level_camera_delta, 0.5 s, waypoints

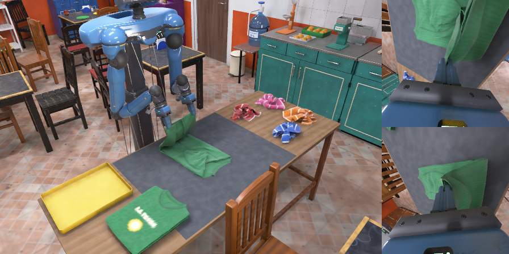R -166 958 1439, 30 91 -29, -65 42 64, 3. L -18 959 1584, 29 91 -29, -65 42 64, 5. Base. Camera 1981, -2 56 83, 100 3 0

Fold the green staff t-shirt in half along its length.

R548490459504500505497 L547489458505499504502 B500500500
